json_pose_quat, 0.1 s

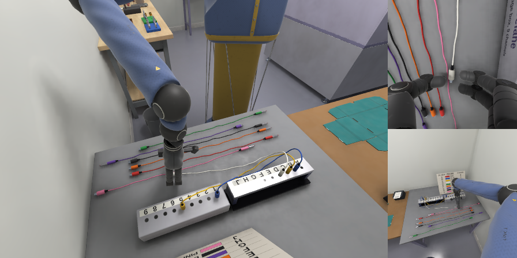R 837 -218 39, -1 -15 -99, 95 30 -6, 25, tips 0 -24 158, 15 23 160, -15 23 160. Base. Camera 1154 -40 652, -66 -17 -73, -19 98 -5
{"arm": {"position": [0.837, -0.218, 0.039], "rotation": [0.040, 0.588, 0.805, -0.064], "gripper": 0.025, "thumb": [0.000, -0.024, 0.158], "index": [0.015, 0.023, 0.160], "middle": [-0.015, 0.023, 0.160]}, "base": [0.000, 0.000, 0.000]}

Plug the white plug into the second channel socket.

{"arm": {"position": [0.836, -0.218, 0.030], "rotation": [0.034, 0.591, 0.803, -0.073]}}
